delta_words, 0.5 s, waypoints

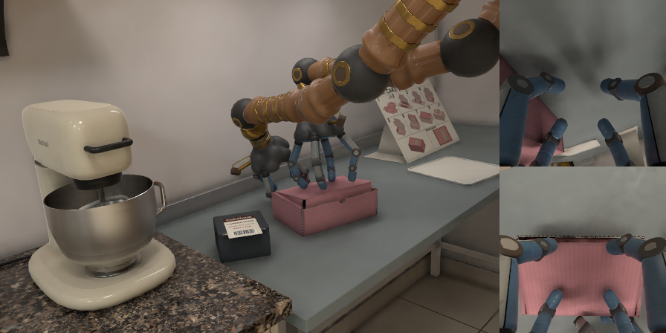R 174 374 1132, 11 97 -21, -93 17 31, 108, tips 0 -64 179, 60 0 179, 0 64 179, -63 0 179. L 77 435 1281, 37 87 34, -83 14 54, 80, tips 0 50 179, 49 0 179, 0 -50 179, -49 0 179. Base. Camera 1351, -2 27 96, 100 8 0

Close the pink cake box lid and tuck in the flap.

R right 1 down 5 away 7 tipaway 4 tipleft 2 close 27t500516498i484500497m500482498r518500498 L right 0 open 1t500500500i500500500m500500500r500500500 B500500500
